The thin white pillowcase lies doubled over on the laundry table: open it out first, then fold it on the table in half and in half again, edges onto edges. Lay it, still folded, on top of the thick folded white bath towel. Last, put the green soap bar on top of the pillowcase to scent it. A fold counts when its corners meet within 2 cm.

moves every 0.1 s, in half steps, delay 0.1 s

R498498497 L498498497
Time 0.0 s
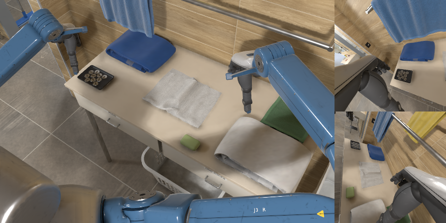C552 R545706430500600499483501598136t521485675i530648677m506649678r482650673l460647646e575635292 L388713492500600500517500402136t521515675i530351677m506351678r482350673l460353646e308696401

R498502497 L498502497
R498514497e503520510 L498514497e505516501
R498530497e503536510 L498530497e505534501
R498542497e504544511 L498544497e505546501
R499544498e504542511 L499544498e505544501
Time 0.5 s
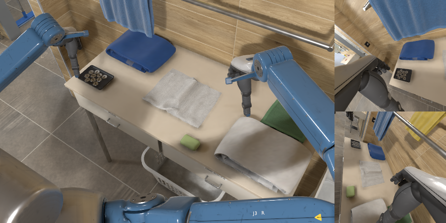C552 R545713430500600499483501598136t521485675i530648677m506649678r482650673l460647646e576641292 L388720492500600500517500402136t522515675i530351677m506351678r482350673l460353646e308702401

R498540497e502540511 L498540497e505542501
R498538497e502542511 L498538497e505542501
R498538497e503544510 L498538497e505542501
R498538497e503544510 L496538498e505542501
R498536497e503544510 L498538497e505542501
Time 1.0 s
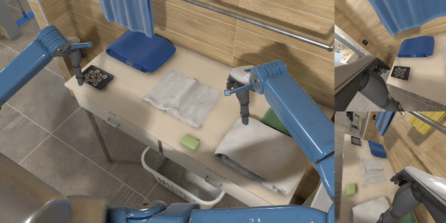C552 R545725430500600499483501598136t521485675i530648677m506649678r482650673l460647646e576652293 L387731492500600500517500402136t521515675i530351677m506351678r482350673l460353646e307713401

R498536497e503544510 L498538497e505540501
R498528497e503542510 L499530498e507536503
R498514497e501530509 L499514498e507522503
Re502514511
hold
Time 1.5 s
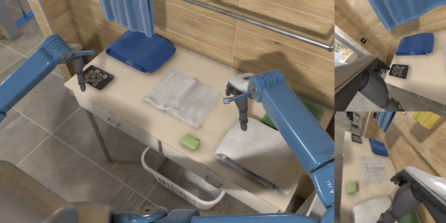C552 R545731430500600499483501598136t521485675i530648677m506649678r482650673l460647646e575660292 L388738492500600500517500402136t521515675i530351677m506351678r482350673l460353646e308721401

hold
hold
R494500501
R479508515500494500500 Lt500497501i500503501m500504500r500504500l500503501
R462516530502488499500 Lt500493501i500507501m500507500r500507500l500505503
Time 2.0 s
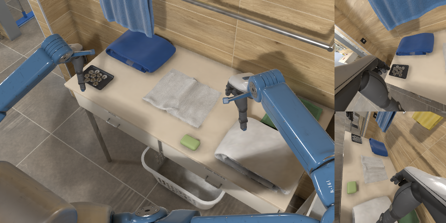C552 R543732431500600499481501598136t521484675i530648677m506649678r482650673l460647646e576661295 L388738492500600500517500402136t522515675i530352677m506352678r482351673l460354646e308720401

R445526544502482499500 Lt500490501i500510501m500510500r500510500l500507504
R433532552500480500500 Lt500489500i500510500m500511500r500510500l500506503
R427534557501478502500 L496498498t500490500i500509500m500511500r500511500l500506503
R427532557503478501500 Lt500490500i500510500m500511500r500511500l500506503
R433530552503478501500 Lt500490500i500510500m500510500r500511500l500506503
